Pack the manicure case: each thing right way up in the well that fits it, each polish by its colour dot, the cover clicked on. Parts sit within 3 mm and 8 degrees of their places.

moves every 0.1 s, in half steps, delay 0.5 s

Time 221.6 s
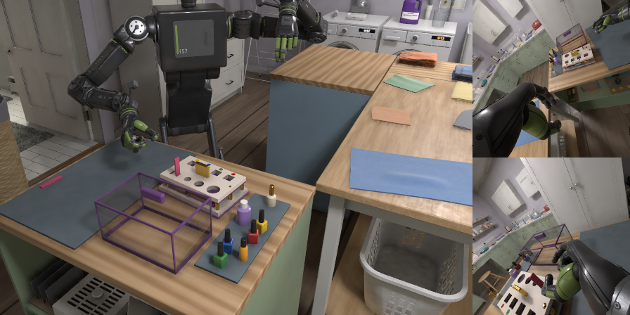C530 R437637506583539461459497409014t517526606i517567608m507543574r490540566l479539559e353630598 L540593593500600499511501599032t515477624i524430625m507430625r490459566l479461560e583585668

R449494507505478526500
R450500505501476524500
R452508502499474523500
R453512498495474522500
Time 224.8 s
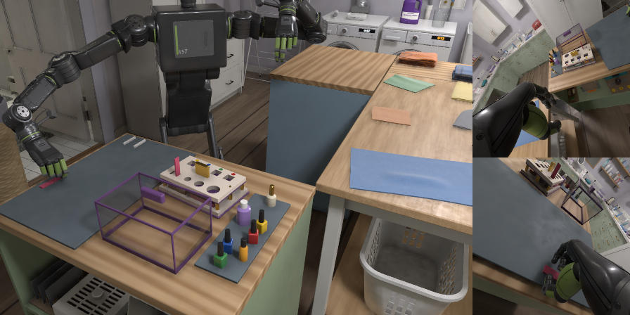C530 R358671508501600500586500449013t517527606i517567608m507543574r490540566l479539559e345606589 L539593593500600499511501599032t515477624i524430625m507430625r490459566l479461560e583586668

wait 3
R502500505
R501502507
R500504506
R500504504
hold
hold
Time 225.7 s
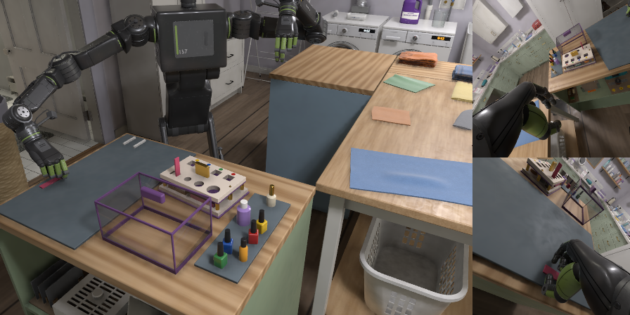C530 R358671507500600500586500449013t517527606i517567608m507543574r490540566l479539559e345606589 L540593593500600499511501599032t515477624i524430625m507430625r490459566l479461560e583586668

hold
R501498503
hold
R501500503
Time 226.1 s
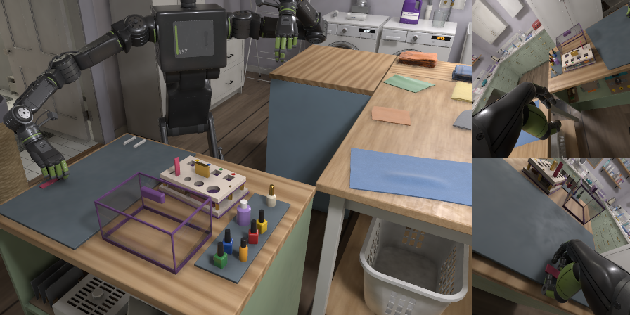C530 R358672508500600500586500449013t517527606i517567608m507543574r490540566l479539559e345606590 L539593593500600499511501599032t515477624i524430625m507430625r490459566l479461560e583586668

R501500503
R501500503
R499500502
R499500502
R501500503
hold
R501500503
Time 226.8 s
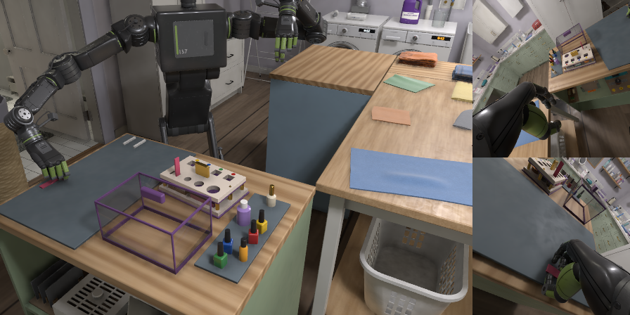C530 R358673508500600500586500449013t517527606i517567608m507543574r490540566l479539559e345607589 L539593593500600499511501599032t515477624i524430625m507430625r490459566l479461560e583586668

hold
R501500503
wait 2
Rt500504500i500496501
hold
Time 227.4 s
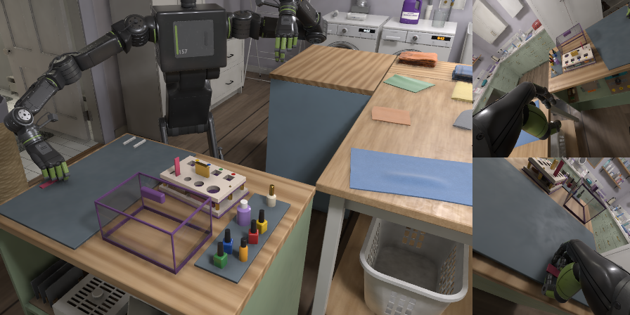C530 R358673508500600500586500449013t517527606i517566607m507543574r490540566l479539559e345607589 L540593593500600499511501599032t515477624i524430625m507430625r490459566l479461560e583586668

Rt500504500i500495500
Rt500503500i501495500
Ri501495500
Rt500498500i500499500
Rt500499499i500498499r500500499l500500499
Rt500502498i500497498m500500497r500500497l501500497
hold
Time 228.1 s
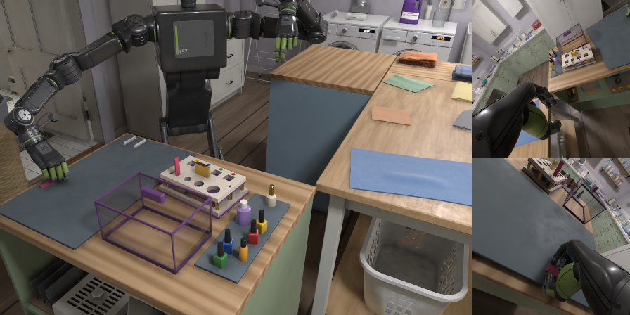C530 R359673508501600500586499449008t517531607i518563608m507543574r490540566l479539559e345607589 L540593593500600499511501599032t515477624i524430625m507430625r490459566l479461560e583586668

Ri501496499m500500497r500500497
Rm500500497r500500497l500500498
R499496502m500500497l500500498
R499492502t500502499m500500497r500500497l500500498
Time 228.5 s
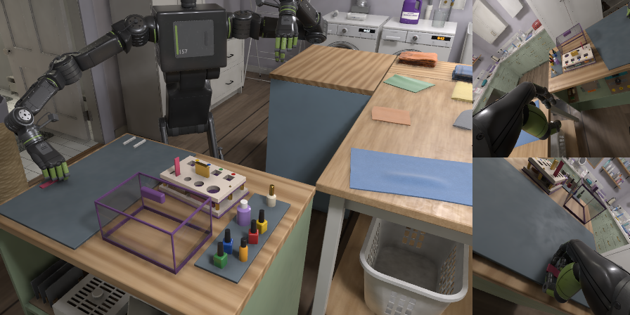C530 R359673508500600500586500449007t517531606i518561607m507543574r490540566l478539559e345607589 L540593593500600499511501599032t515477624i524430625m507430625r490459566l479461560e583586668

R499486502i500495498m500500497r500501497l500501498
R501480503
R501478503
R501478503m500501498r500501499l500501499
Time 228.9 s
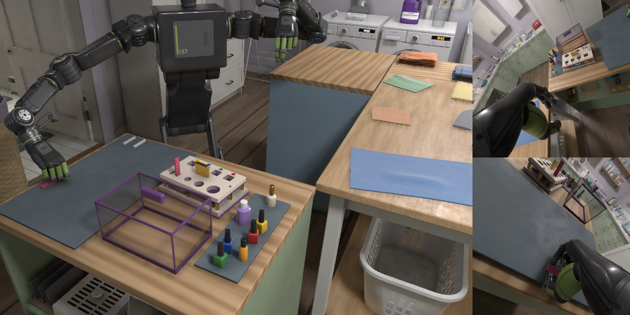C530 R358673508500600500586500449005t518532606i518561607m507544569r490540562l479539556e345607589 L540593593500600499511501599032t515477624i524430625m507430625r490459566l479461560e583586668

R501476503
R501474503
R505468504501504498500
R511460505502508496500
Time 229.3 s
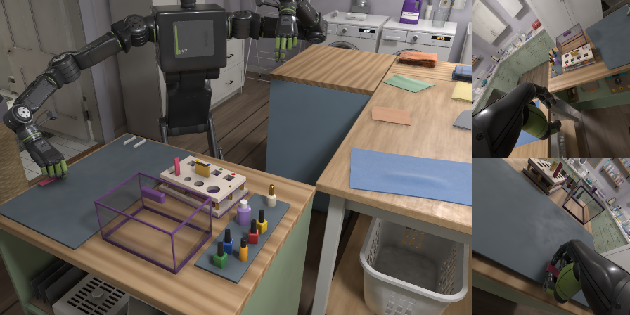C530 R358671508500600500586500449005t518532606i518561608m507544566r490541559l479540553e344606590 L539593593500600499511501599032t515477624i524430625m507430625r490459566l479461560e583586668

R520460504502516494500
R530470501502524490500
R533476503503528488500
R537476504505530487500
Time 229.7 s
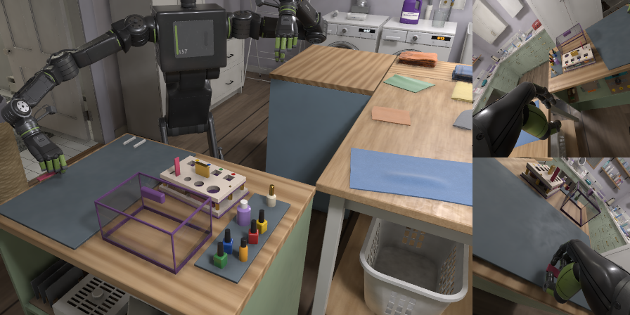C530 R358666508500600500586500449006t518532606i518561608m507545564r490542558l478541553e343604591 L539593593500600499511501599032t515477624i524430625m507430625r490459566l479461560e583586668

R539478505505530487500
R537478504503530486500
R536476506503530486500
R537476509505530487500
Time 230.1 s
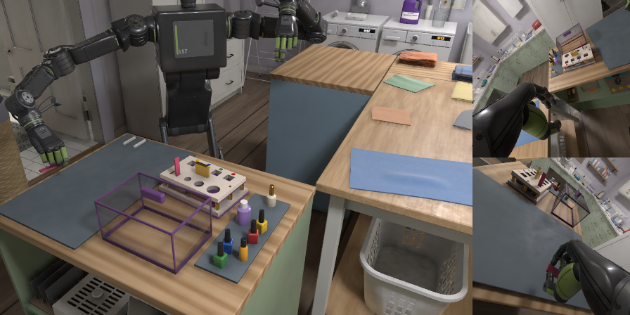C530 R363659509506600501578496437006t518532606i518561608m507545564r490542558l478541553e339601594 L539593593500600499511501599032t515477624i524430625m507430625r490459566l479461560e583586668

R538476507505532487500
R537476504505532489500
R537476504505530489500
R539478505503530486500
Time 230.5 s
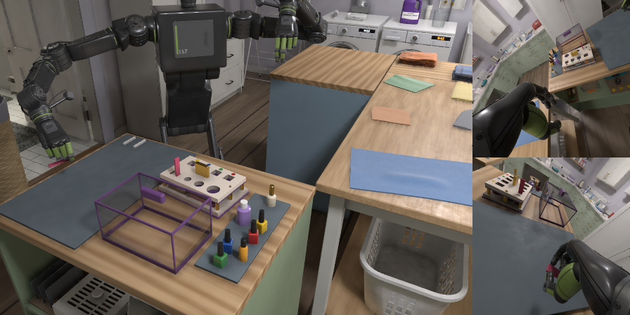C530 R372655509516599502561492421006t518532606i518561608m507545564r490542558l478541553e335598598 L540593593500600499511501599032t515477624i524430625m507430625r490459566l479461560e583586668

R538478503503532486500
R540478503505532487500
R539476505505530487500
R538478507505530487500
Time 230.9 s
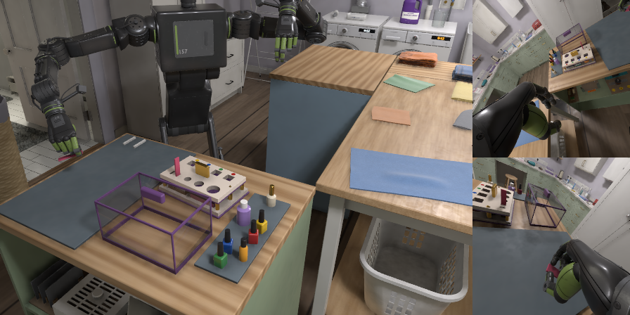C530 R380650510525597501539491409006t518532606i518561608m507545564r490542558l478541553e333595601 L539593593500600499511501599032t515477624i524430625m507430625r490459566l479461560e583586668

R538480507505532487500
R541480506505532487500
R540480503503530486500
R538480503503530486500e511504485
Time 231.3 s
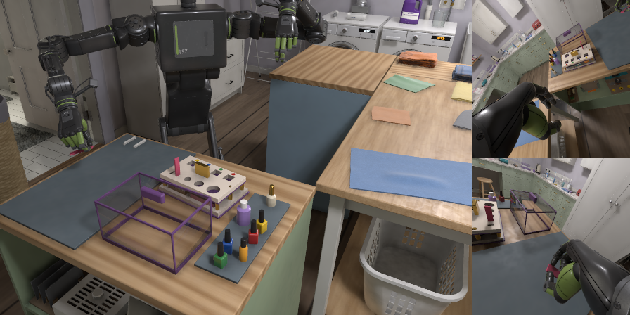C530 R389645510535594497516491402006t518532606i518561608m507545564r490542558l478541553e332593602 L540593593500600499511501599032t515477624i524430625m507430625r490459566l479461560e583586668

R538482503503530482500
R537484500500526478500
R536490497499524476500
R536492496498520473500
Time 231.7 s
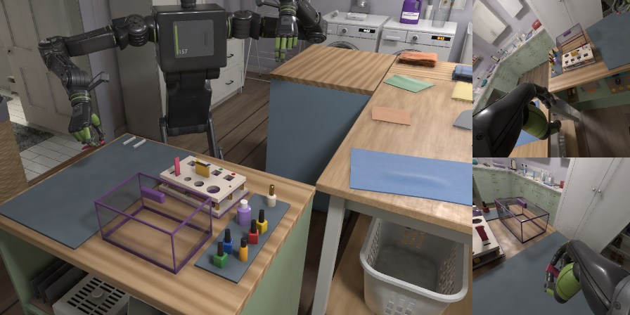C530 R398641511542590492492495400006t518532606i518561608m507545564r490542558l478541553e333594601 L540593593500600499511501599032t515477624i524430625m507430625r490459566l479461560e583586668

R536496497498518473500
R534498497494516472500
R533500494493516469500
R533502494493514469500
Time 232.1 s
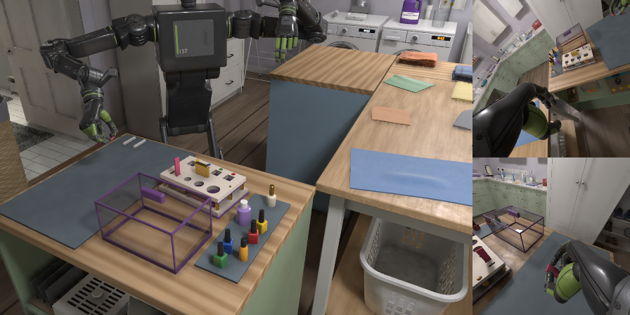C530 R407638510552584483471499404006t518532606i518561608m507545564r490542558l478541553e335596598 L540593593500600499511501599032t515477624i524430625m507430625r490459566l479461560e583585668

R533502494492514471500
R533504494493514469500
R533502492493514469500
R533502492492514471500e524544495
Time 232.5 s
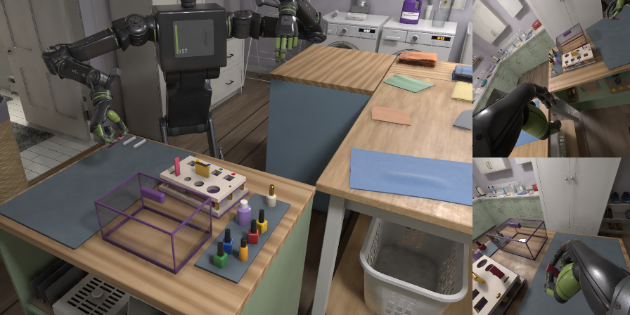C530 R415637509566570473458504409006t518532606i518561608m507545564r490542558l478541553e337600596 L540593593500600499511501599032t515477624i524430625m507430625r490459566l479461560e583585668

R533502492492514471500
R533500492493514469500
R536500491493514469500
R537502494493516469500e554580511
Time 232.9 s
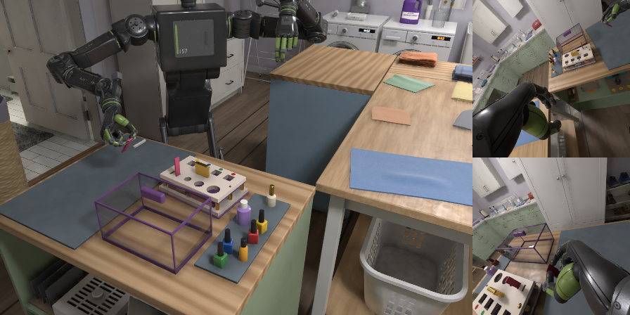C530 R423637506577552462451510414006t518532606i518561608m507545564r490542558l478541553e340608596 L540593593500600499511501599032t515477624i524430625m507430625r490459566l479461560e583585668

R535502493492516471500e565588520
R535504493492514471500e576588527
R539504488494514472500e592584525
R550504479495512476500e609576519
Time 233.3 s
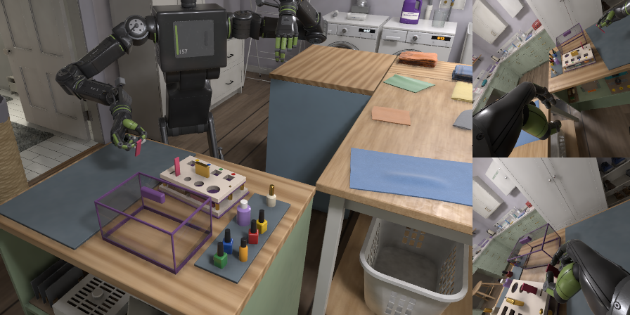C530 R431637504582532452445518418006t518532606i518561608m507545564r490542558l478541553e346619595 L540593593500600499511501599032t515477624i524430625m507430625r490459566l479461560e583586668

R554506473496508483500e609556508
R551506471e588530495
R540502475e560510486
R527500483e538500485
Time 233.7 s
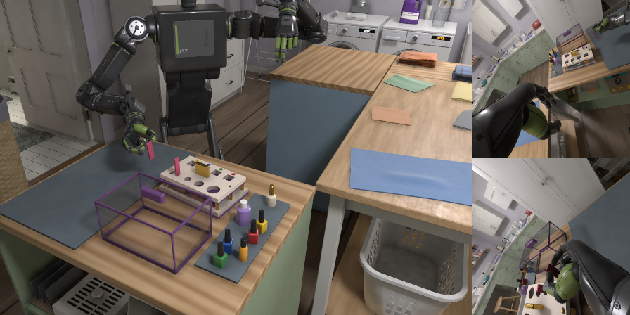C530 R439637501581511442441527423006t518532606i518561608m507545564r490542558l478541553e360636599 L540593593500600499511501599032t515477624i524430625m507430625r490459566l479461560e583586668

R515500491e522498489
R505500498e511498494
Re503500497
hold
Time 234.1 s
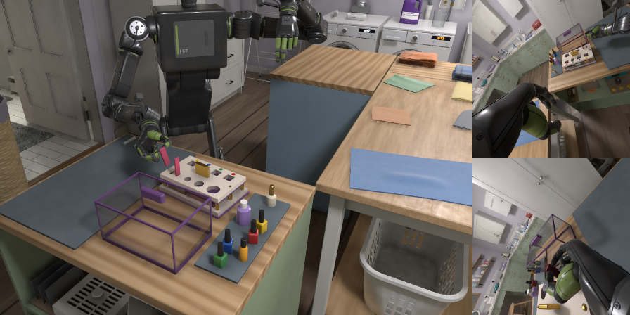C530 R451638495579502438441531426006t518532606i518561608m507545564r490542558l478541553e381648601 L540593593500600499511501599032t515477624i524430625m507430625r490459566l479461560e583586668

hold
hold
hold
hold
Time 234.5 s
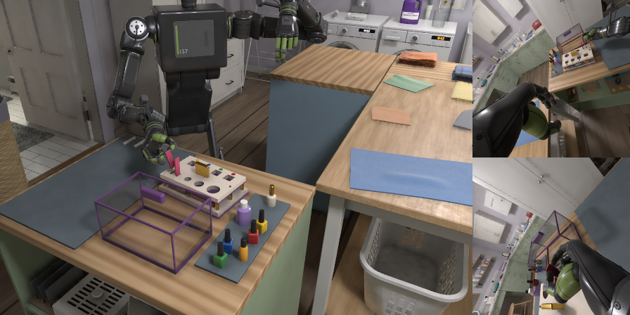C530 R454639493578502438441531426006t518532606i518561608m507545564r490542558l478541553e386648599 L540593593500600499511501599032t515477624i524430625m507430625r490459566l479461560e583586668

R496498500
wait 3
R500500506492496503500
R503502510484492507500
R502506512480494511500
R504506512477496514500
R505508513479496515500
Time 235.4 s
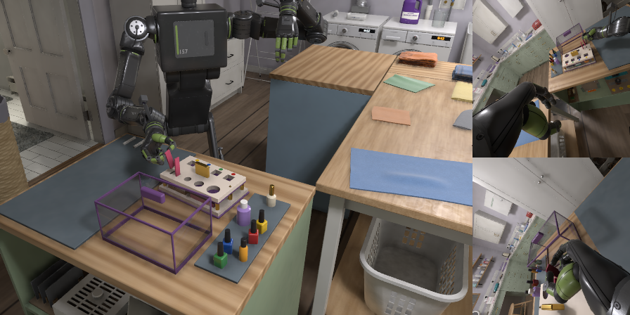C530 R454639493578502438441531426006t518532606i518561608m507545564r490542558l478541553e386648599 L540593593500600499511501599032t515477624i524430625m507430625r490459566l479461560e583586668

R505510515481498514500
R502506512485498509500
R500506506491498505500e523512518
R498502504495500502500e519508512
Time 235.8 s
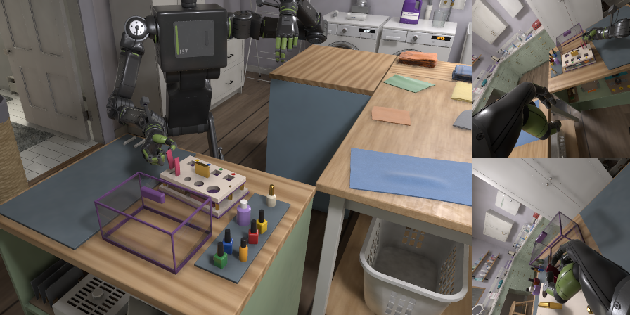C530 R454640494581500441442520421006t518532606i518561608m507545564r490542558l478541553e386650602 L540593593500600499511501599032t515477624i524430625m507430625r490459566l479461560e583586668

Re509502504
hold
hold
hold
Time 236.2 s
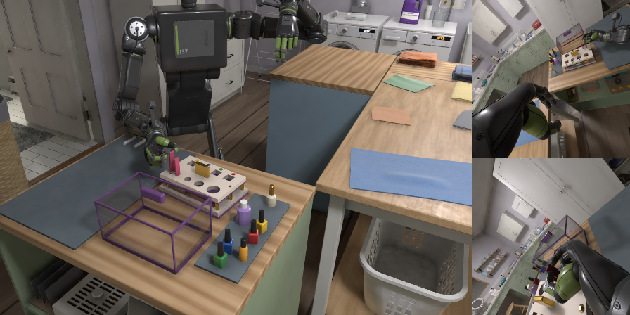C530 R456642497582500443443503418006t518532606i518561608m507545564r490542558l478541553e390653607 L540593593500600499511501599032t515477624i524430625m507430625r490459566l479461560e583586668

hold
R500498500
hold
hold
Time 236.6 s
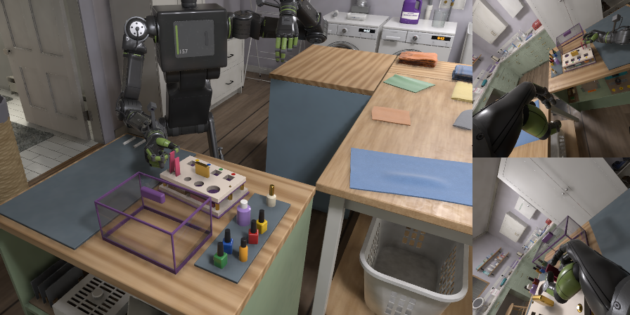C530 R456642497582500443443501418006t518532606i518561608m507545564r490542558l478541553e392654608 L540593593500600499511501599032t515477624i524430625m507430625r490459566l479461560e583586668

hold
R497500501
hold
R499502502
R499502502
R497502501
R497498501
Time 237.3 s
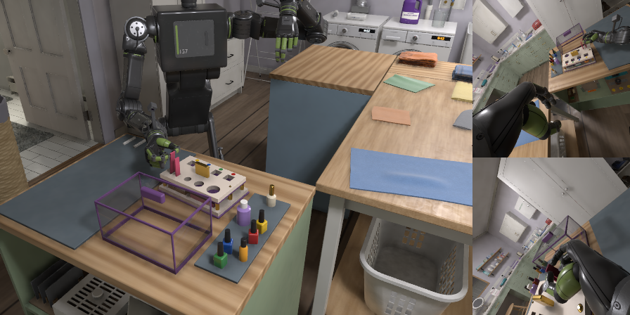C530 R456642497582500443443501418006t518532606i518561608m507545564r490542558l478541553e392654608 L540593593500600499511501599032t515477624i524430625m507430625r490459566l479461560e583586668

hold
hold
hold
hold
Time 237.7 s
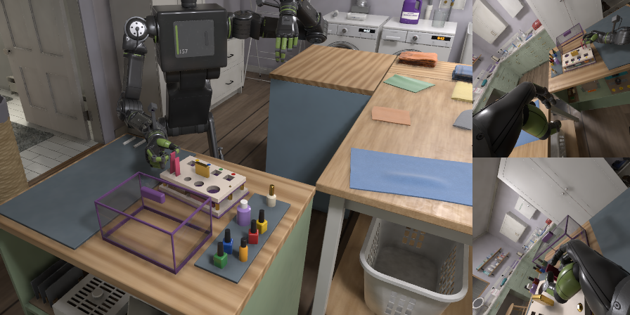C530 R456643497582500443443501418006t518532606i518561608m507545564r490542558l478541553e393654609 L540593593500600499511501599032t515477624i524430625m507430625r490459566l479461560e583586668

hold
R497496501
hold
R496494500
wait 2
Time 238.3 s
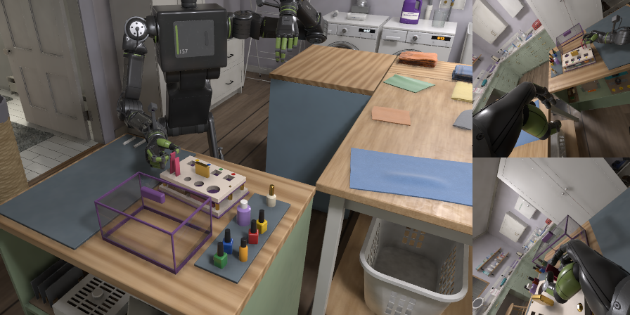C530 R456643497582500443443501418006t518532606i518560608m507545564r490542558l478541553e393654608 L540593593500600499511501599032t515477624i524430625m507430625r490459566l479461560e583586668

hold
hold
R498498504
hold
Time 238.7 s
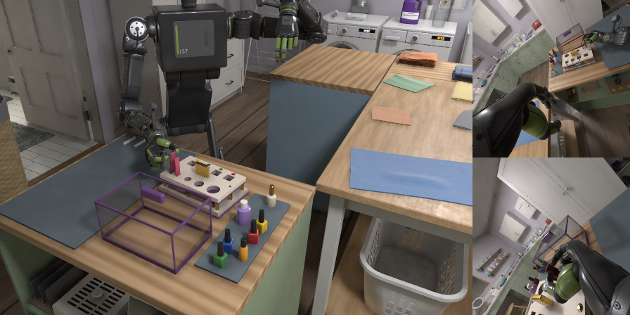C530 R456643497582500443443501418006t518532606i518561608m507545564r490542558l478541553e392654608 L540593593500600499511501599032t515477624i524430625m507430625r490459566l479461560e583586668

R497500501
R497500501
R497500501
R497502503
R497502503
R497502501
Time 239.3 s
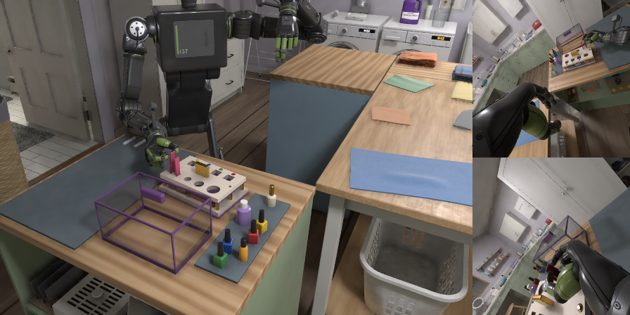C530 R456642497582500443443501418006t518532606i518561608m507545564r490542558l478541553e392654608 L540593593500600499511501599032t515477624i524430625m507430625r490459566l479461560e583586668

R497498501
hold
Rt498502499r500501499
hold
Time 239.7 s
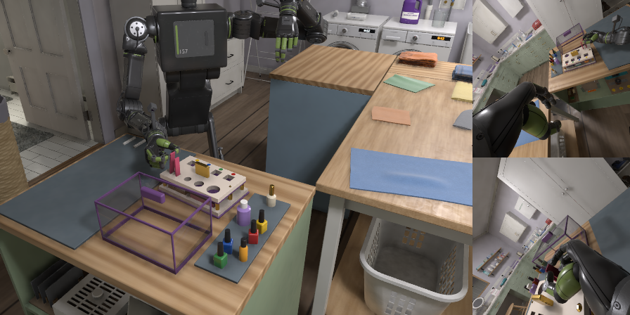C530 R456643497582500443443501418006t518532606i518560608m507545564r490542558l478541553e393654609 L540593593500600499511501599032t515477624i524430625m507430625r490459566l479461560e583586668

hold
hold
R498498499
hold
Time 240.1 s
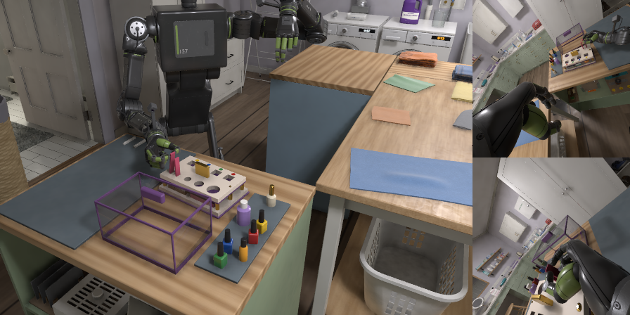C530 R456643497582500443443501418006t518532607i518560608m507545564r490542558l478541553e393654609 L540593593500600499511501599032t515477624i524430625m507430625r490459566l479461560e583586668

R496496498
hold
R497498501
hold
